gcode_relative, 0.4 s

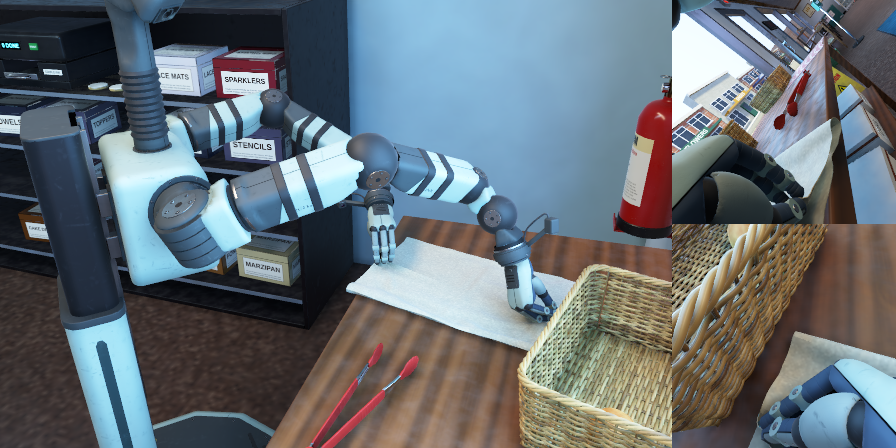R 637 -438 31, 71 -33 -63, -70 -43 -57, 0, tips 11 38 105, 18 42 105, 4 42 106, -11 38 102. L 456 -118 24, -14 -38 -91, 34 85 -41, 0, tips 13 -37 102, 18 -48 105, 3 -47 104, -10 -44 103. Camera -61 -1083 673, 36 81 -46, 91 -42 -4

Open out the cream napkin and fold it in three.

T1 G91 G1 X2.5 Y0.6 Z0.2 A-7.3 B9.3 C5.6 S0.0
T1 M100 (thumb) 3.8 21.9 -15.0
T1 M100 (index) -1.7 -12.3 -7.3
T1 M100 (middle) 0.9 -6.9 -3.6
T2 G91 G1 X0.7 Y1.3 Z-1.0 A-1.2 B0.9 C-0.1 S0.0
T2 M100 (thumb) 2.7 -19.4 -12.1
T2 M100 (index) -0.7 12.8 -7.1
T2 M100 (middle) 0.4 7.5 -3.3
T2 M100 (ring) 0.0 1.4 0.0
